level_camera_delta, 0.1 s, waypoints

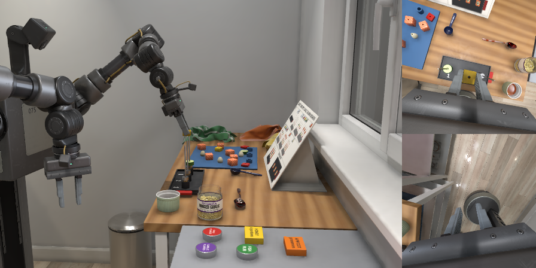R -348 409 1062, 0 100 0, -89 0 -46, 32. L -54 310 1492, 41 91 -3, -7 0 -100, 27. Base. Camera 511, 0 21 98, 100 0 0

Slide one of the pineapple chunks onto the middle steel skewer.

R499500499500500500500 L501513502500500500496 B500500500
